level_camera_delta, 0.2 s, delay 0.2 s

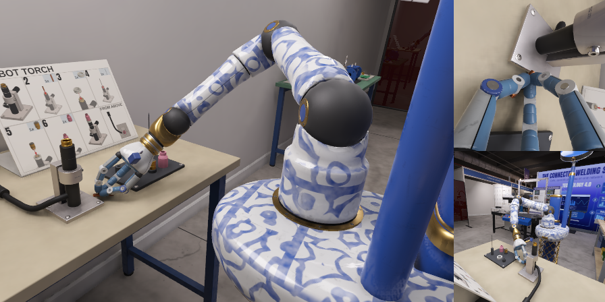R -279 427 724, -66 64 -40, -72 -38 58, 0, tips 0 -7 146, 7 4 147, -6 5 147. Camera 450, 3 38 92, 100 -7 0

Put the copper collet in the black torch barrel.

R509505504504500495500t500504498i494496497m506496497
